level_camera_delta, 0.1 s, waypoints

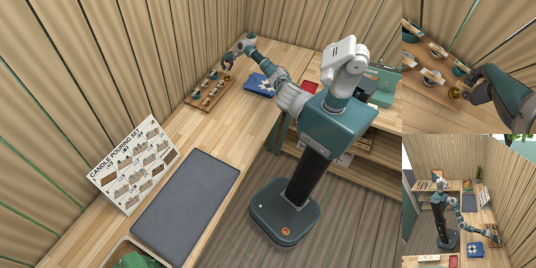R 106 1069 1361, 0 100 0, -85 0 53, 15, tips 15 32 124, 24 62 125, 6 62 126, -10 41 61, -22 40 55. Base. Camera 1187, -5 79 61, 100 6 0

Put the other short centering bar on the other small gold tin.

R500500500500500500485t500505499i500498499m500498499r500500500l500500500 B500501500
